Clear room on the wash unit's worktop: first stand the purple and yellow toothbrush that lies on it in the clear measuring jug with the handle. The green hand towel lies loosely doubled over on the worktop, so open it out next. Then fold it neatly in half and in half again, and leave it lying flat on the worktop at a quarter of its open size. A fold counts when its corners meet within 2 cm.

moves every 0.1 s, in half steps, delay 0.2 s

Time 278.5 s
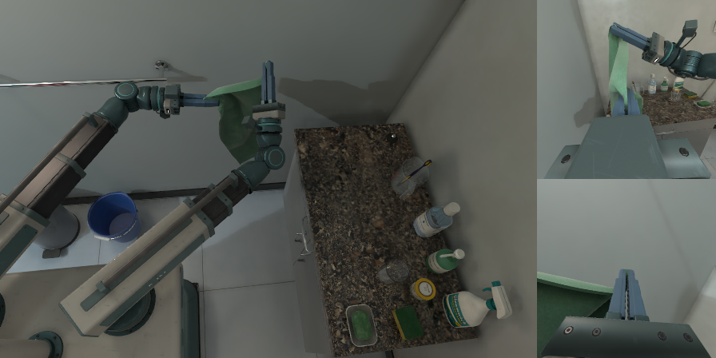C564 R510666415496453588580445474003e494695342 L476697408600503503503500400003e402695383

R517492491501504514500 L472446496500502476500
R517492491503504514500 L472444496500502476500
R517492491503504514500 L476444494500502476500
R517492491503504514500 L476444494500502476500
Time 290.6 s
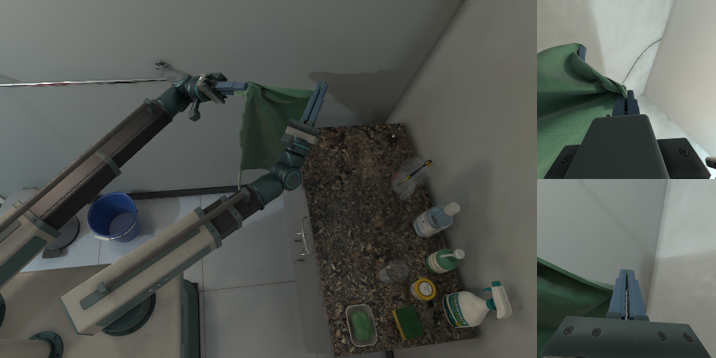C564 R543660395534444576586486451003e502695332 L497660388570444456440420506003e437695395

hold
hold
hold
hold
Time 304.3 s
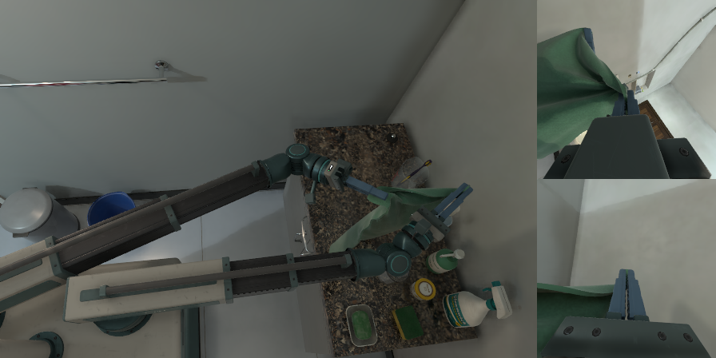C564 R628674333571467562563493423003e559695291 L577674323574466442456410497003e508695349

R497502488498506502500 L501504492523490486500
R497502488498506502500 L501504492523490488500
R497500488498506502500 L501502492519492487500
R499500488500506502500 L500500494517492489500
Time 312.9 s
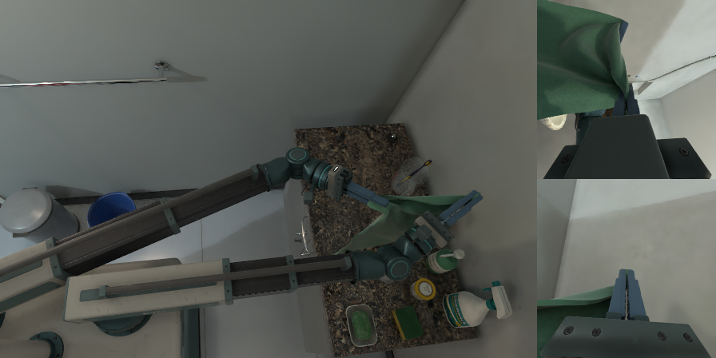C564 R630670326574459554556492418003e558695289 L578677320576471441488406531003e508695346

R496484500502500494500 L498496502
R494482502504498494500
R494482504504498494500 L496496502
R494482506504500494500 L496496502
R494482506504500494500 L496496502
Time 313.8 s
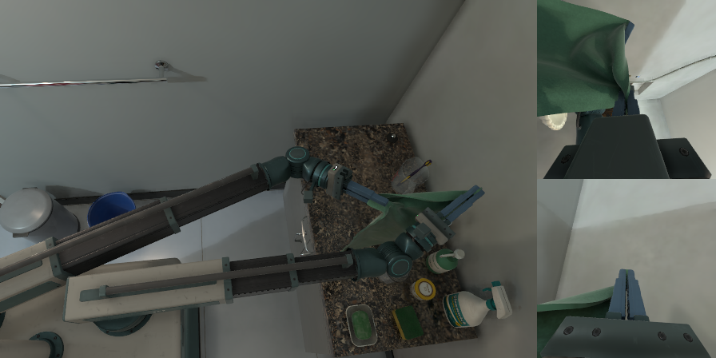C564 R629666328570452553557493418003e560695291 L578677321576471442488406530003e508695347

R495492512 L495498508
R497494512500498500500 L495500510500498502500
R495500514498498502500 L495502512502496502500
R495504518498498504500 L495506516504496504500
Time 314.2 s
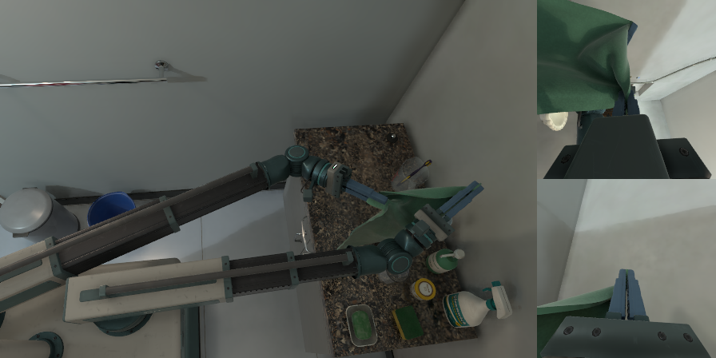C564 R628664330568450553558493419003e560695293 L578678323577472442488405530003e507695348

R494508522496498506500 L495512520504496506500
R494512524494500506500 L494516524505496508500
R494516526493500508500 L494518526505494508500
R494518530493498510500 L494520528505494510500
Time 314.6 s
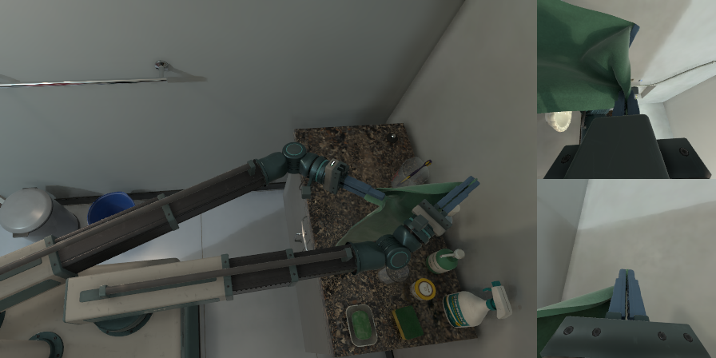C564 R627666334569454556560493420003e559695295 L578680326579476444490404528003e505695350

R496520530491498509500 L494524530507494511500
R496522530491498509500 L494526532507494511500
R496522530491498511500 L494524532507494513500
R494522530491498509500 L494524530507492511500
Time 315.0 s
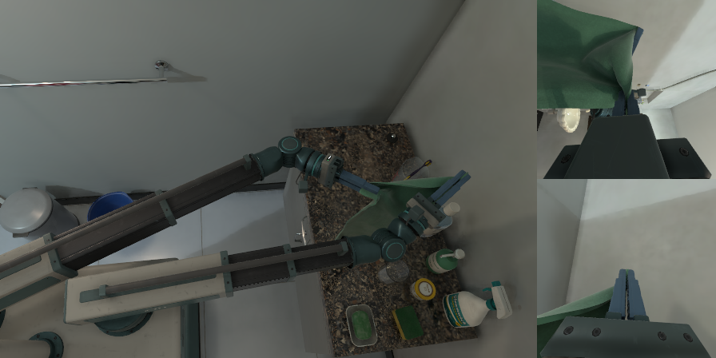C564 R627671340571461559561492421003e557695299 L577685333583484446496403523003e503695354

R494522530491498509500 L494526530507492511500
R494522532491498511500 L494526530507492513500
R494522534491498511500 L496526530507492513500
R493522536491498511500 L496526530507492513500
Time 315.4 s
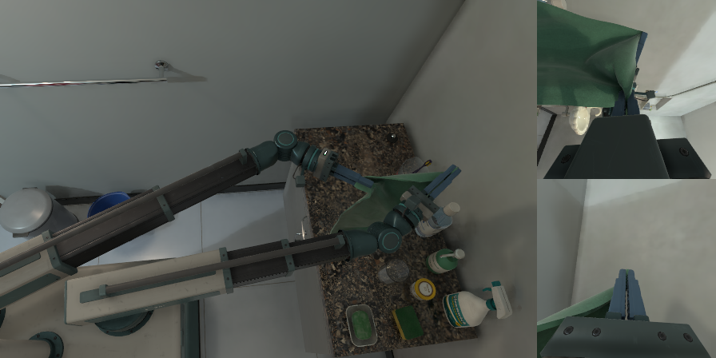C564 R626677347573471562563492423003e556695303 L576691340587494451503402518003e500695358

R492524533491498511500 L494528530509492513500
R492526531491496511500 L492528529509492513500
R492526531491496511500 L494528530507492513500
R494528532491496511500 L494530530509492513500
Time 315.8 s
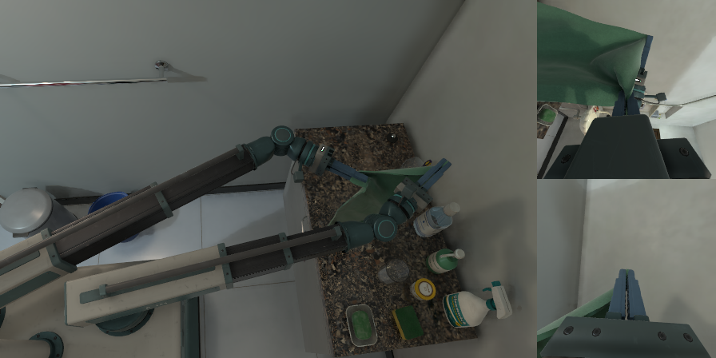C564 R625683355574481565565492424003e554695308 L576698347590504456511401513003e498695361

R494528532491498513500 L494530530509492515500
R492528531491498511500 L494530530507492515500
R492528533489496511500 L494530532509492513500
R492528533491496511500 L494528532509492513500
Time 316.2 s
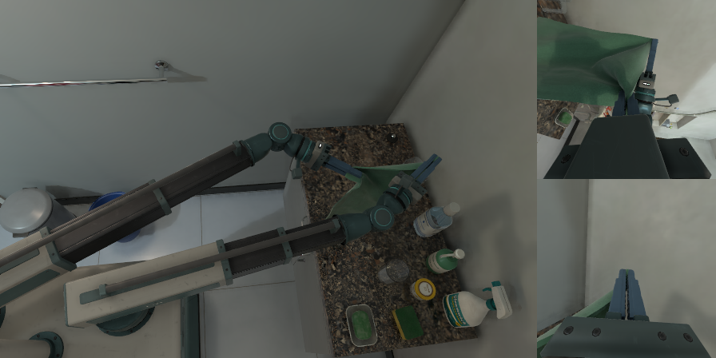C564 R624690362573492568567494426003e554695313 L575705353591515462520402508003e496695364

R492528531491498513500 L494528528507492515500
R490526529491498511500 L492528525507492515500
R490526529491496511500 L492526525507492513500
R492526529491496511500 L492524525507494513500
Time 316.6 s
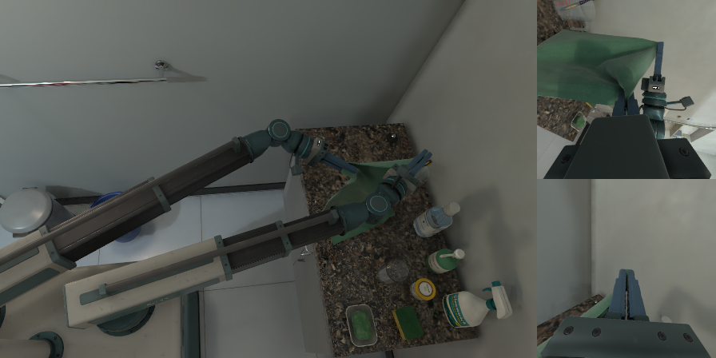C564 R623697370572503569569494428003e553695318 L574712360591527469529404504003e496695366

R494524528491496511500 L494524526507494513500
R496522526491498509500 L494522524505494512500
R494520524493498510500 L494520522505494512500
R492518523493498510500 L495518520505494510500
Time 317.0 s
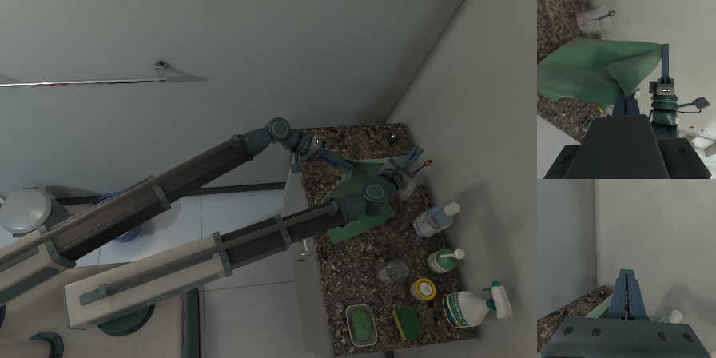C564 R622704377570514570571495430003e554695323 L573718366590536475538407501003e495695368

R493516520493498508500 L493516518505494510500
R493514516493498508500 L493514516503494508500
R495506508 L495508508502498506500
hold
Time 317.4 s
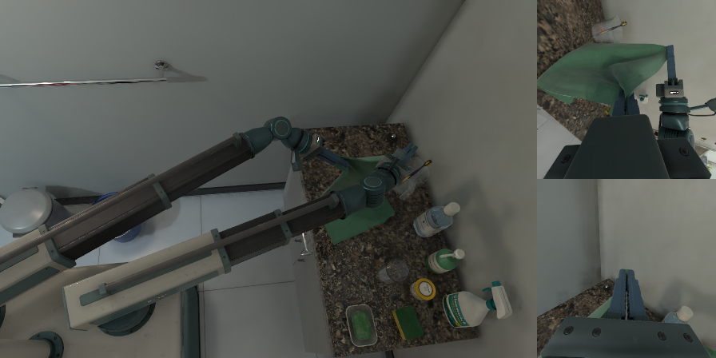C564 R621709382568522570572496431003e555695328 L572723371587544480545411499003e496695369

L498496500502500500500
hold
hold
hold
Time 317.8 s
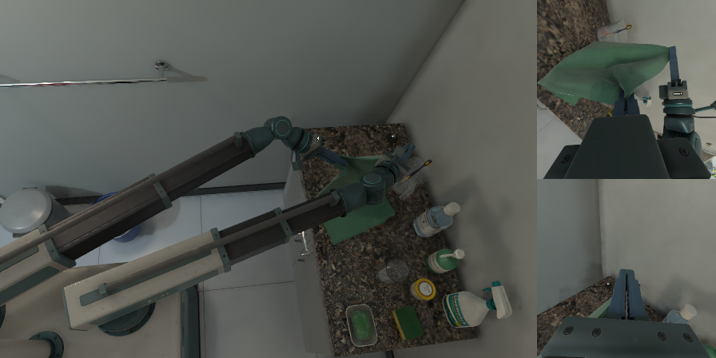C564 R621711383567525570573497431003e555695329 L572724373587547482547412499003e496695370

hold
L498496496
hold
hold
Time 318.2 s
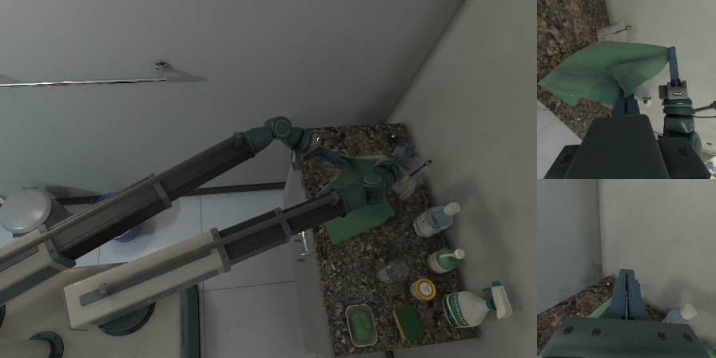C564 R621711383567524570573497431003e555695329 L572724373587546482547412499003e496695370

hold
hold
hold
hold
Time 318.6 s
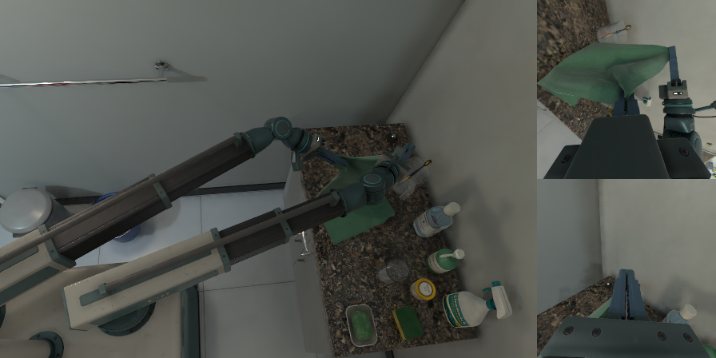C564 R621711383567524570573497431003e555695329 L572724372587547482547412499003e496695370

hold
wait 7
R500484494502498494500 L498488494498500496500
R501474488503498488500 L501478490497502492500
R499468484503498486500 L501472488497502490500
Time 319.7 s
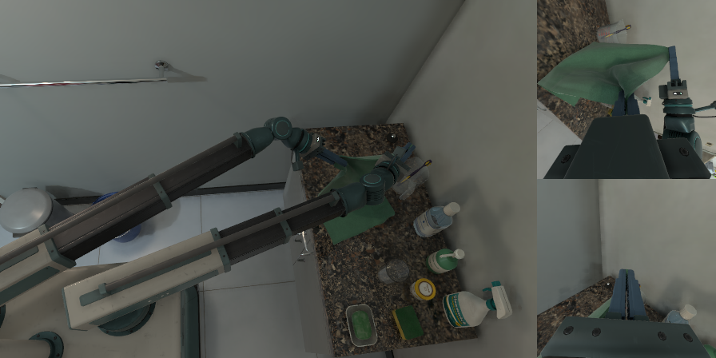C564 R621711383567524570573497431003e555695329 L572724372587546482547412499003e496695370

R497466484503498484500 L501468488497502488500
R499464484503500484500 L499466486495504486500
R499462482503500482500 L499464484495504486500
R499460482503498482500 L499464484495504486500
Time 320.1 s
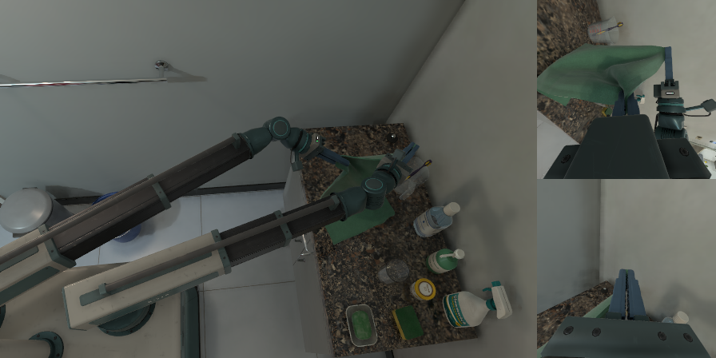C564 R621706381568517571573491432003e554695326 L573720370590539480540408501003e495695369

R499460480503500480500 L501462482495504484500
R499458480503500480500 L501460482493504483500
R498458478503500480500 L499458482493504483500
R500456478504502478500 L499456482493504483500
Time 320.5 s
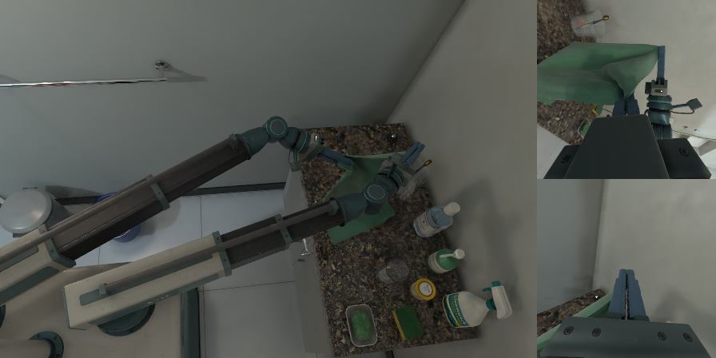C564 R621699377570506571571483432003e554695323 L573713367593529476530405503003e494695368

R500456478504502478500 L501456480493504483500
R500456478504502478500 L501456480493504483500
R500456478502504476500 L501456480493504481500
R498456476502504476500 L501454480493504481500
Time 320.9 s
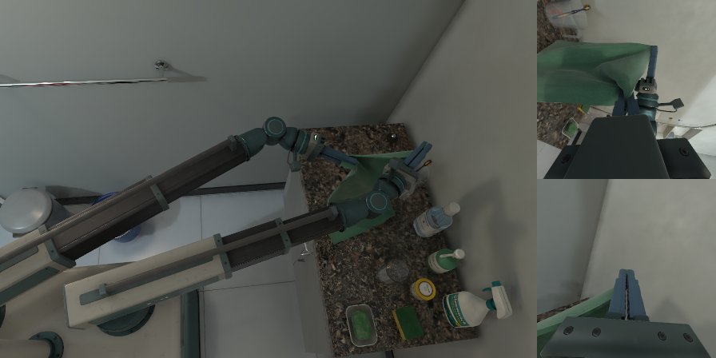C564 R622691372570493571567474431003e553695319 L574705363594516471519402508003e493695367

R498456474502504478500 L502456478493506483500
R500458474502504478500 L500456476491506483500
R498458474502506478500 L500456476491506483500
R498460474502508478500 L500458478493506483500
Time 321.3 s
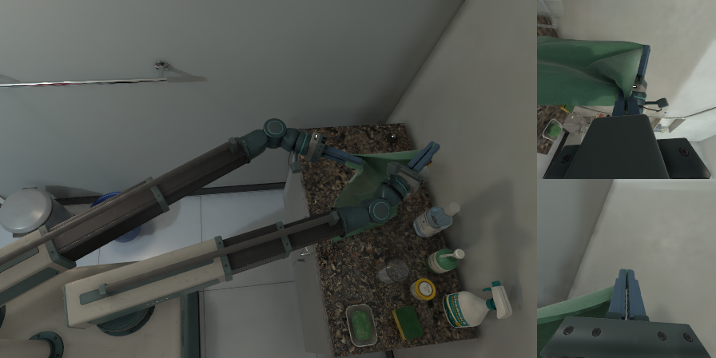C564 R622683367570480569560464428003e554695316 L575697359595503468507401512003e494695365

R500462474502506478500 L499460480493506485500
R502464474499506480500 L500462478493504485500
R502466474499508480500 L500464476493504485500
R500466474499510480500 L500466476493506487500
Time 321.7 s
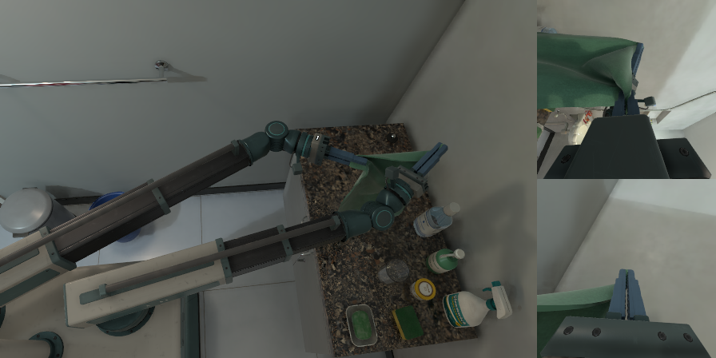C564 R622675362569468565550456426003e555695313 L575689354593491464497402518003e495695364

R500468474499510482500 L500468476493506487500
R500472474497508482500 L500470476495506490500
R500474474497508484500 L498474476495506490500
R502478472497510486500 L498476476497506492500
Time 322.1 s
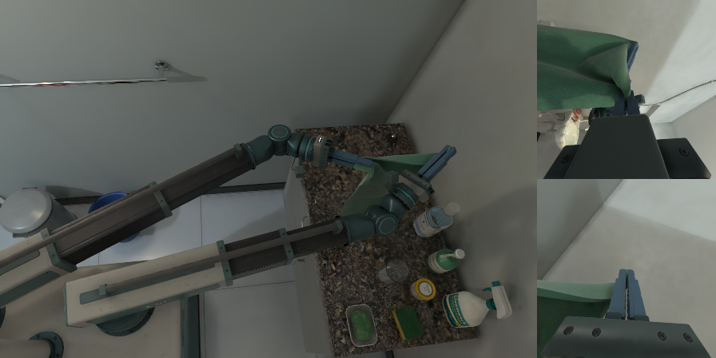C564 R623670356568459561538449423003e556695311 L576683349590481461489403523003e497695361

R500480472495510486500 L498478476497506492500
R500484472493510485500 L500482478496506494500
R502486474493510487500 L500486478496506496500
R504488474493510489500 L500488478498506496500
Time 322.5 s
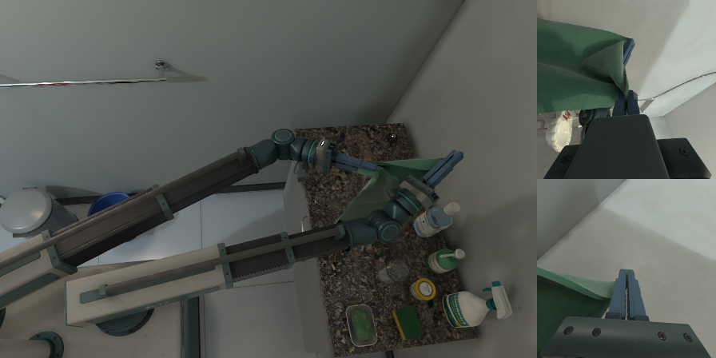C564 R623666351567454558527442423003e557695308 L576679344587474457485405526003e500695358

R502490474493510489500 L500490476498506498500
R502490474493510491500 L498490478498504498500
R502490476493510491500 L496490478500504498500
R502490476493510491500 L497492480500506498500
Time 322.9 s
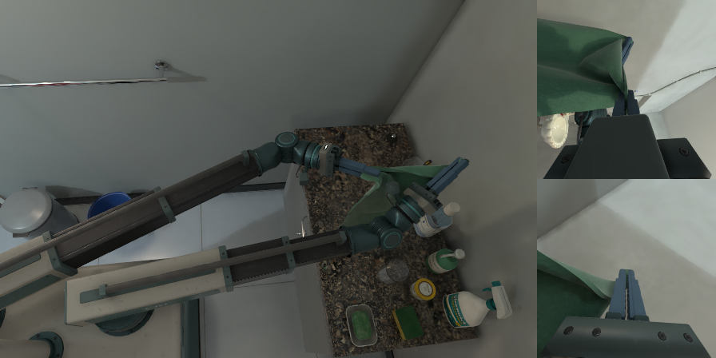C564 R624665345567452556517436425003e557695304 L577677339584472454484406529003e502695356

R502490476493510491500 L497492482498506498500
R502490474493510491500 L497492482498504498500
R502490476493510491500 L497492480498504498500
R502492478492510493500 L497492480500504498500
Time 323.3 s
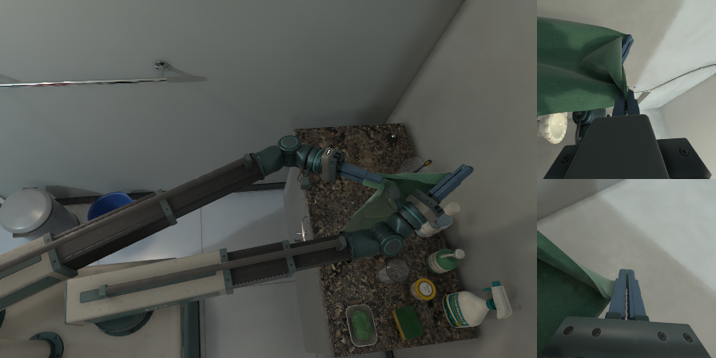C564 R625664340568451554507431428003e557695301 L577677335582471450484406530003e503695354

R501492480494510494500 L497492482500504498500
R501490480494510494500 L497492482498506498500
R501492480492508493500 L497492482
R503492480492508493500 L497494482500504500500
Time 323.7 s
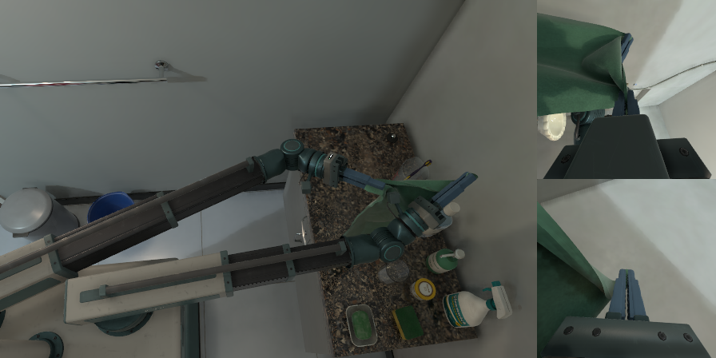C564 R625664335570450551499427431003e556695298 L578676330580470448484406530003e505695351

R503492480494510494500 L495494482500504500500
R503492482494510494500 L495492486500504498500
R503492484494508494500 L495492486498504498500
R503492484494508496500 L497494486
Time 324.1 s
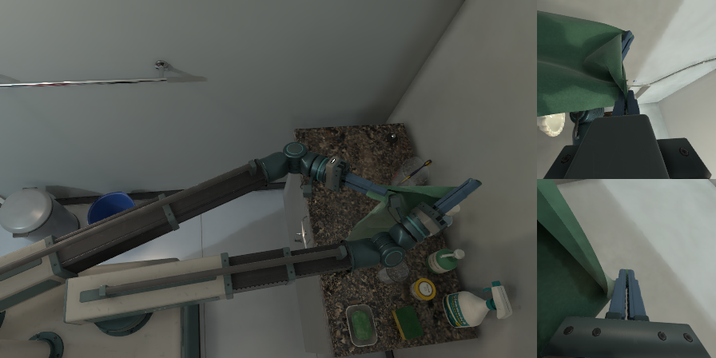C564 R626664331571449549491424435003e556695296 L578676326578469445485406531003e506695349

R503492484494508496500 L497494486500502500500
R501492484496508496500 L495494486500504500500
R503492486496508496500 L495494488
R503492488496506496500 L495494488500502500500
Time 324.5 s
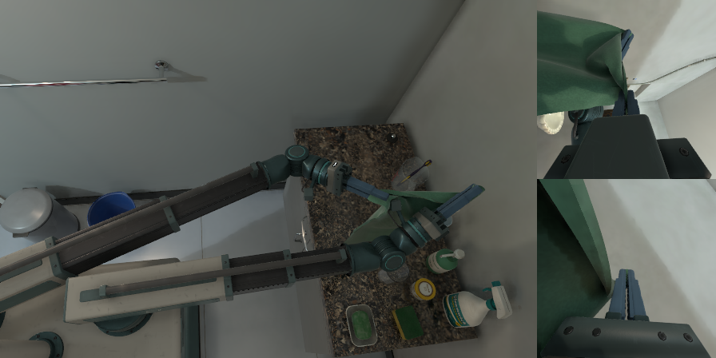C564 R626664327572449548485422439003e556695294 L578676323577469444486406532003e507695347

R503492488496506496500 L495494488500502500500
hold
hold
R500492500
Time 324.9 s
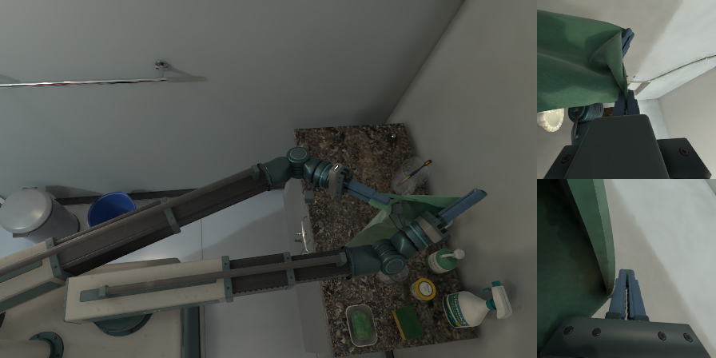C564 R627664325572449547482421442003e556695292 L579676321575469442486406532003e508695346

hold
hold
hold
L494494500
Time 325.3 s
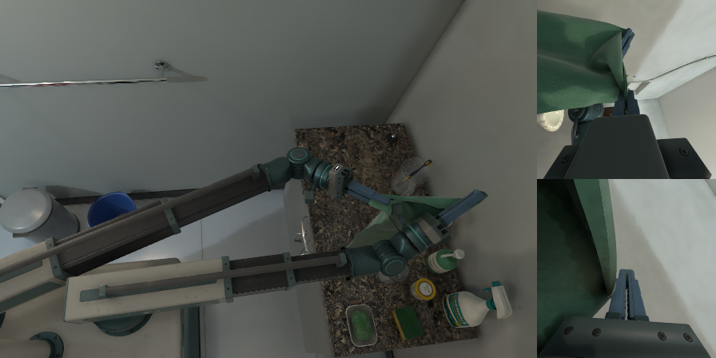C564 R627664324572449546481420442003e556695292 L578676321575469442486406532003e508695346

hold
hold
hold
hold
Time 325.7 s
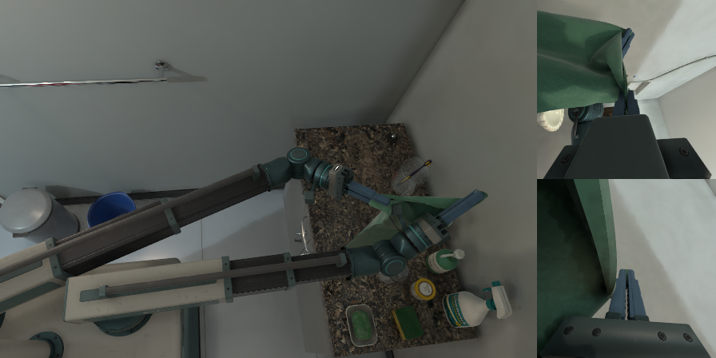C564 R627664324572449546481420442003e556695292 L579676321575469442486406532003e508695346

hold
hold
hold
hold
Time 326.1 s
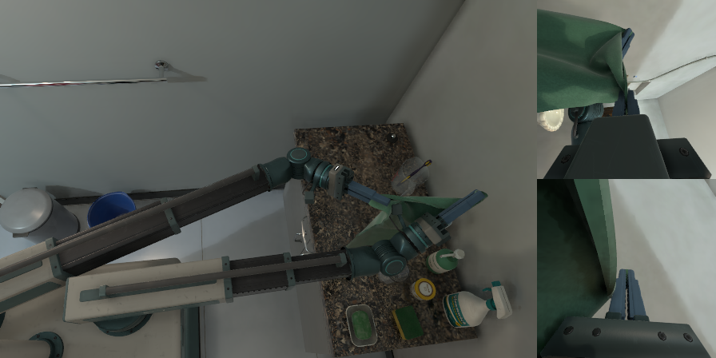C564 R627664324572449547481420442003e556695292 L579676321575469442486406532003e508695346

hold
hold
hold
hold
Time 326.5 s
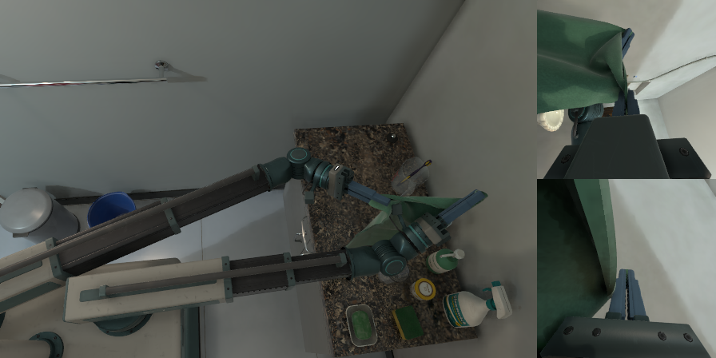C564 R627664324572449547481420442003e556695292 L579676321575469442486406532003e508695346

hold
hold
hold
hold
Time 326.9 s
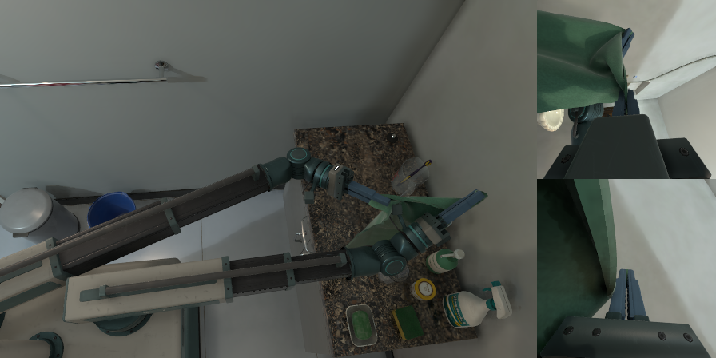C564 R627664324572449547481420442003e556695292 L579676321575469442486406532003e508695346

hold
hold
hold
hold
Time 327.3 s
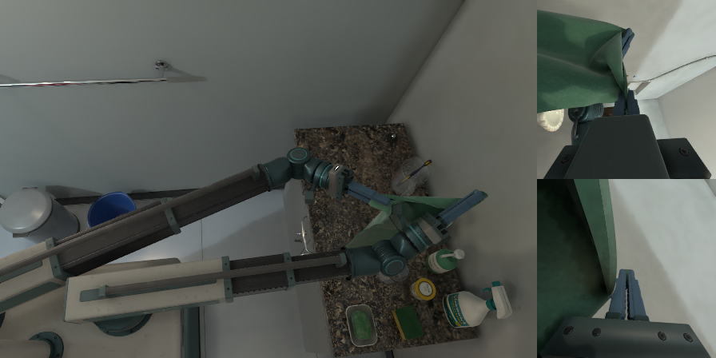C564 R627664324572449547481420442003e556695292 L579676321575469442486406532003e508695346

R502498502498502502500 L494498500
R502504502496502504500 L494500500502500502500
R500508502496502506500 L494504502502500502500
R500512504495502508500 L492506501504500504500
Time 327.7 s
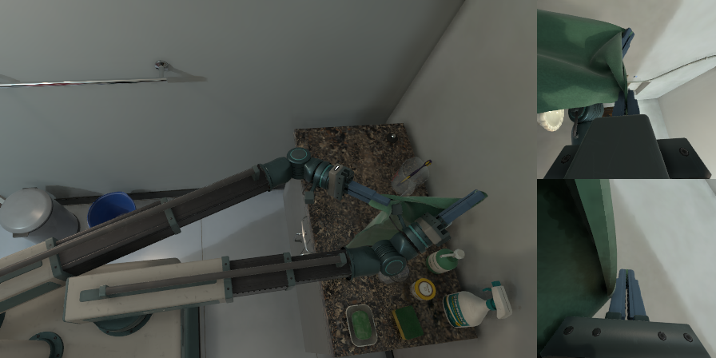C564 R627664324573450547482420443003e556695291 L579676321575469442487406532003e508695346

R500514506495500508500 L492508501504500504500
R500516506495500510500 L494510502504500506500
R502522506495500512500 L496512502504498506500
R501526510493500514500 L496514502506498506500
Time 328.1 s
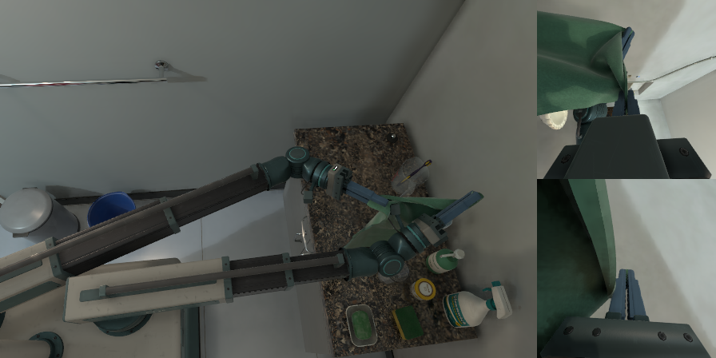C564 R627667325575454549485417446003e555695291 L578678321576472441489405530003e507695347

R499524510493502514500 L494514502506498506500
R499524512493502514500 L494516504505498508500
R497526514493500514500 L494520506507500509500
R497528516493500514500 L495522508507498511500
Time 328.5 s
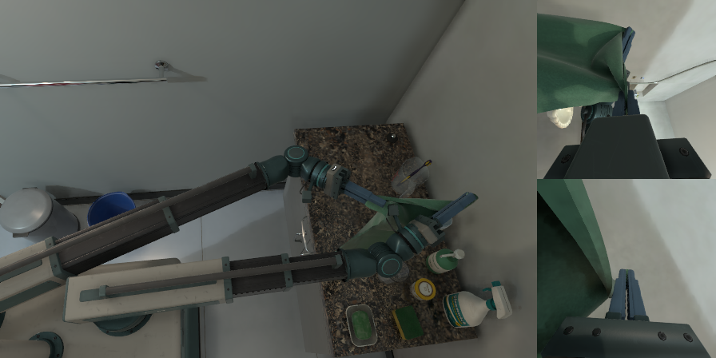C564 R627672326577462552492414450003e553695291 L578681322578477441492404527003e506695347

R497528520495502516500 L495524514507496511500
R494528528495502516500 L493526520509496511500
R494530534495500516500 L494530526509496513500
R493532538495500518500 L496530528509494513500
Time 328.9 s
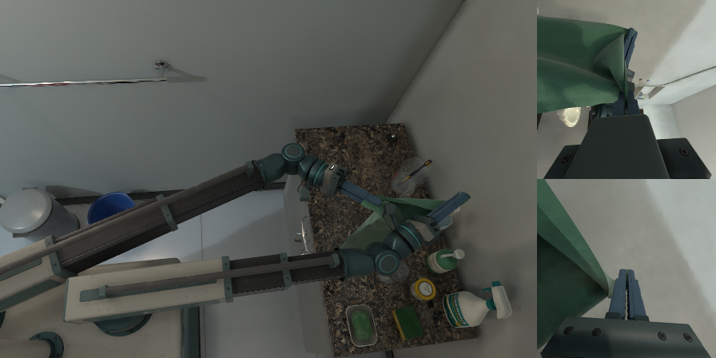C564 R626677329579471555499411454003e552695292 L577685324580485442498403523003e504695349

R491532539495498518500 L493530536509492513500
R489528539495496516500 L489530537509492513500
R491528537495494516500 L491530537507492513500
R493528536495494514500 L493528536507492513500
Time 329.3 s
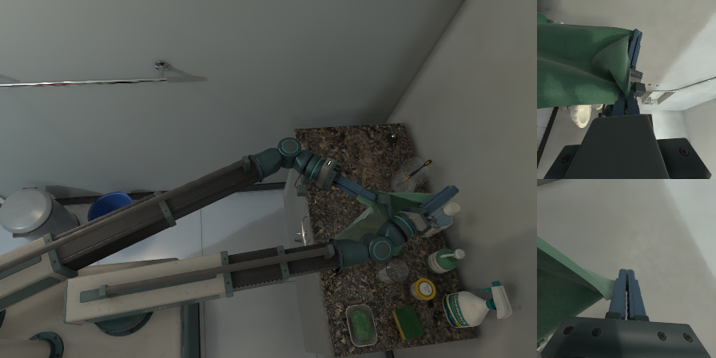C564 R625684337581482556510410458003e550695297 L577692331583495445505402517003e502695353

R493528536495494514500 L495528536507490513500
R491528535495496514500 L496528534507490513500
R489528535495496514500 L494528534509492513500
R490528533495496514500 L492528533509492513500
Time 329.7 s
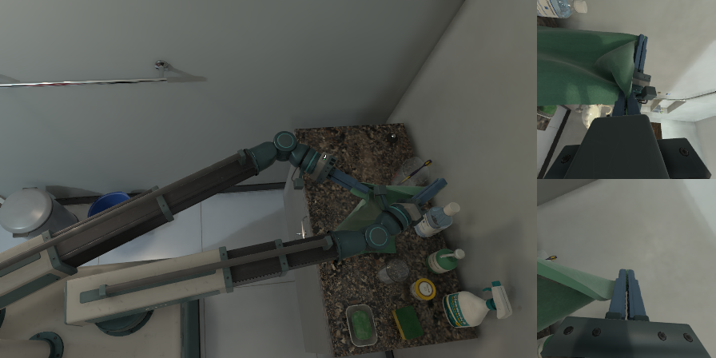C564 R624691346580493560521410461003e549695302 L576699339587506451514402512003e499695357

R492528533495496514500 L494526534507492513500
R491526535495496514500 L494526532507492513500
R491526535495496516500 L494526532509492513500
R491528535495496516500 L494526532509492511500
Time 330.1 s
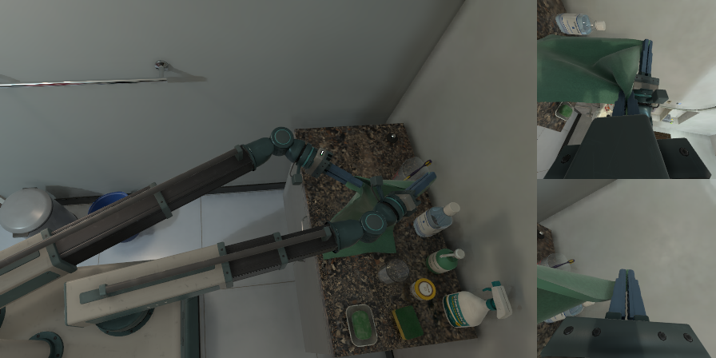C564 R622698353578504562532412466003e549695308 L575706347589517457522403508003e497695361

R491526535493496514500 L494524530507492511500
R492524533493496514500 L494524530507492511500
R492524533495496514500 L492522531507492511500
R492522531495496514500 L492522531507492511500
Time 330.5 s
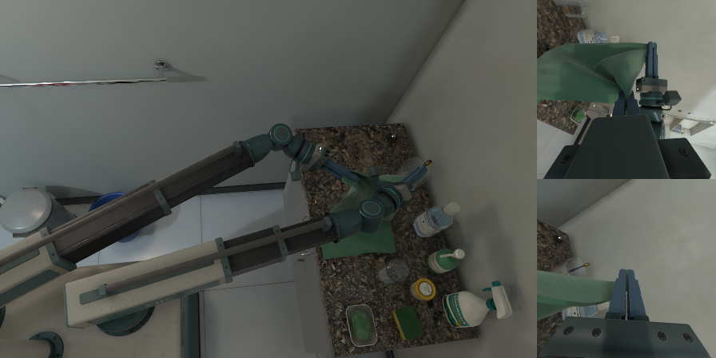C564 R621704362576515564542414470003e549695314 L574712354589527463530405503003e496695363

R492520529495496514500 L494520530507492511500
R492518529495498512500 L494520528505492510500
R492518529495498512500 L494518526505492510500
R492516527495498512500 L494516526505494508500
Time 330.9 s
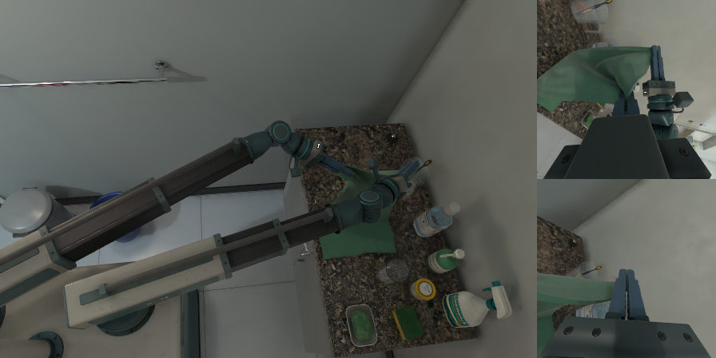C564 R620710369572524565551418474003e551695319 L573717361589535470537407500003e496695366

R492514523495498510500 L494514524505494508500
R492512523495498510500 L494514522505494508500
R492512521497498508500 L495512520506496506500
R493510518497498508500 L497510516504496504500
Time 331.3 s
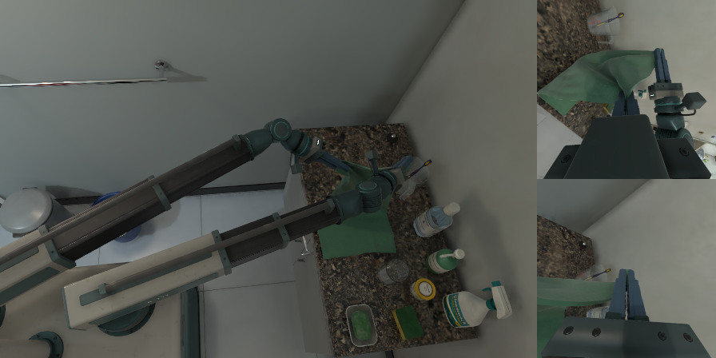C564 R619715375569532565557421477003e552695325 L572722367587542477543410499003e496695368

L497504508502496504500
R498496500
R498494498
hold
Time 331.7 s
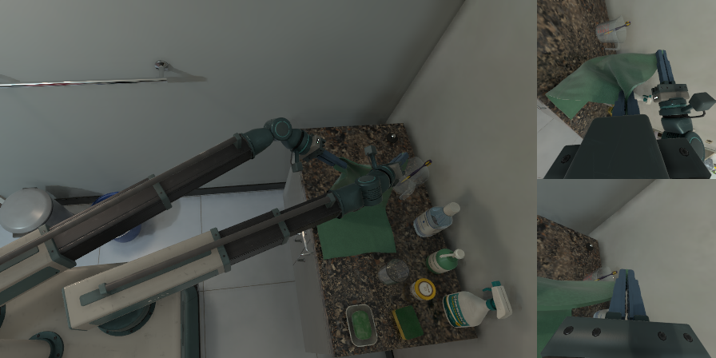C564 R618718380567536565561424479003e553695328 L572724371586546480547412498003e496695369

hold
hold
hold
hold
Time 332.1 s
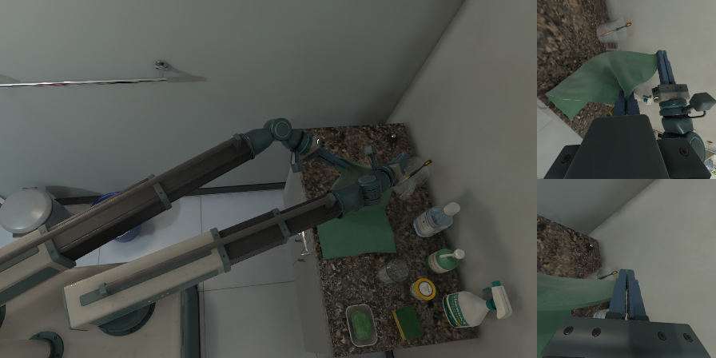C564 R618718379567536565561424479003e553695328 L572724371586547481547412498003e496695369

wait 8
R498498498 L498500500
R498508498e502514502 L498510500e504514502
R498524498e502530500 L498524498e502530502
R498538500e502540502 L498538498e504540502
R498548500e504544502 L498548498e506544500
R496550498e504544502 L498552498e506544500
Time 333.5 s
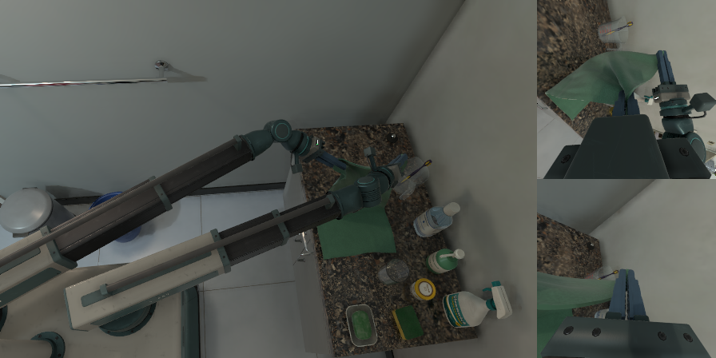C564 R618721379567536565561424479003e553698328 L572728371586547481547412498003e496698369

R496546498e504542502 L496548498e506542502
R498542498e504542502 L496544500e504542502
R498542500e504542502 L498544500e504542502
R498544498e504542502 L498546498e506542502
